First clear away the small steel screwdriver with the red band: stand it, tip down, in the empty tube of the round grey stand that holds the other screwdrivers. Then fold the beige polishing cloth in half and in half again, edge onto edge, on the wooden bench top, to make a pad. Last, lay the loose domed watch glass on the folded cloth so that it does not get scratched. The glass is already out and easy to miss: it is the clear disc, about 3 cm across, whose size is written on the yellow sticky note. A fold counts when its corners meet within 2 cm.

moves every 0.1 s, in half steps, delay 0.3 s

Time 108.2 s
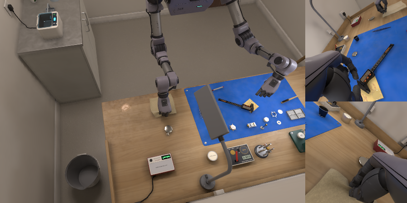C561 R525790387500600499522499402000t514535625i521549625m505550626r489547622l472548609e513756489 L671767411499600499566502575003t515467608i522440609m505456574r489460566l473462559e652735496

R499486506
R500492504498500499500
hold
hold
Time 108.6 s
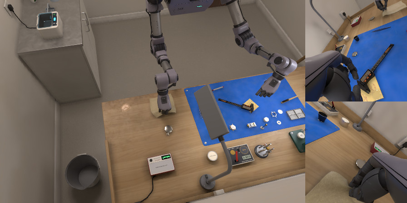C561 R525786388502600497522496402000t514535625i521549625m505550626r489547622l472548609e513757491 L671767411499600499566502575003t515467608i522440609m505456574r489460566l473462559e652735496

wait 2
R500492504496500500500
R498484512494500499500
R495478522489500499500
R493474528484500496500
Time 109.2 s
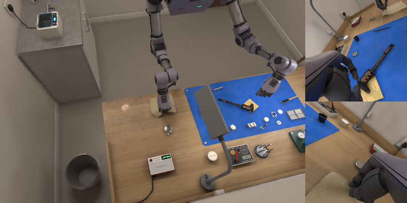C561 R525785388502600496522496403000t514535625i521549625m505550626r489547622l472548609e513757491 L671767411499600499566502575003t515467608i522440609m505456574r489460566l473462559e652735496

R492474539478500495500
R489478549473500494500t504525490
R487486557470500492500
R488496559468500491500
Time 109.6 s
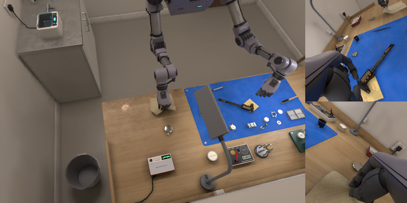C561 R524780392503599488522487403000t514535625i521549625m505550626r489547622l472548609e512759498 L671767411499600499566502575003t515467608i522440609m505456574r489460566l473462559e652735496

R488508559468500491500
R487522557468500491500
R488534551472500493500
R491542541478500495500
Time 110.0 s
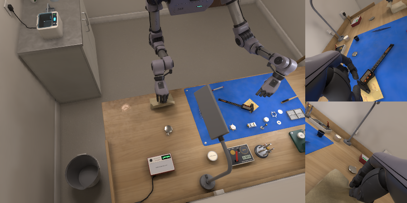C561 R522777402508594467520466408000t514535625i521549625m505550626r489547622l472548609e509761518 L671767411499600499566502575003t515467608i522440609m505456574r489460566l473462559e652735496

R495542525484500496500
R497538514489500499500
R498530508
R498522503498500499500
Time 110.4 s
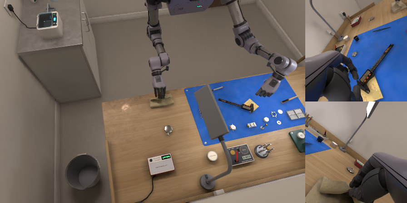C561 R520782412512585449518447417000t514535625i521549625m505550626r489547622l472548609e505760537 L671767411499600499566502575003t515467608i522440609m505456574r489460566l473462559e652735496

hold
R500504500
hold
hold
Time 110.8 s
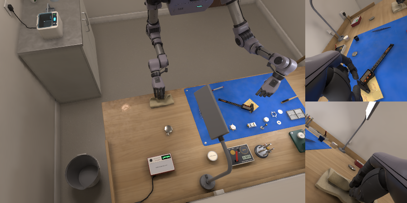C561 R519789414513582445518443420000t513535625i521549625m505550626r489547622l472548609e504759540 L671767411499600499566501575003t515467608i522440609m505456574r489460566l473462559e652735496

R499500497500494500500
R499500497500488500500
R499500497500486500500
R502500497500486500500
R502500497500490500500
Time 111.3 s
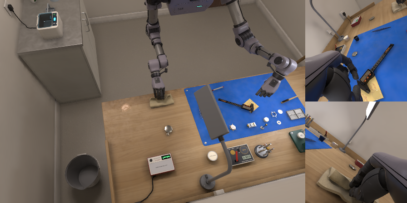C561 R519789414514582445519443420000t513535625i521549625m505550626r489547622l472548609e503759540 L671767411499600499566501575003t515467608i522440609m505456574r489460566l473462559e652735496

hold
hold
hold
hold
